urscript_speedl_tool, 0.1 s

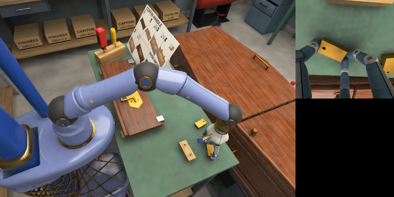R 305 793 353, 0 100 0, 8 0 100, 45, tips 0 -65 149, 11 7 147, -11 6 147. Base. Camera 809, 2 79 61, 100 -2 0

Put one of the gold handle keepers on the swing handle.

speedl(in_tool([0.000, 0.000, 0.000, 0.00, 0.00, 0.00]), a=5)
rq_move(208)
set_thumb([0.000, 0.070, -0.007])
set_index([0.000, 0.000, 0.000])
set_middle([0.000, 0.000, 0.000])
set_base([0.000, 0.000, 0.00])
